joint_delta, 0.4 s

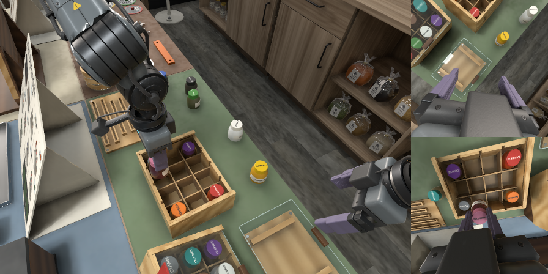R joints 61 28 -99 85 -65 -24 8, 423 -139 935, 0 0 -100, 69 73 0, 33. L joints 30 40 -42 79 -80 -16 1, 430 228 968, -11 -41 -91, -97 25 0, 94. Torso joints 653. Base. Camera 711 61 1415, -61 -19 -77, -31 95 1

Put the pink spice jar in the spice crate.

R492495496485513499488467 B500500500
